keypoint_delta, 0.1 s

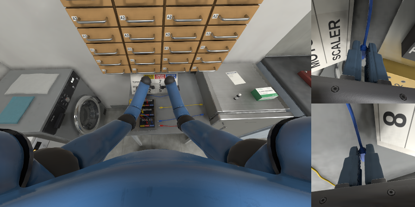R 182 755 541, 37 91 18, -3 -18 98, 12. L -144 755 530, -34 93 15, 4 17 -98, 12. Base. Camera 793, 0 86 50, 100 0 0

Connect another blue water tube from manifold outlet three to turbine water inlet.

R500499499499497512499502488 L500499499500498511500503487 B500500500
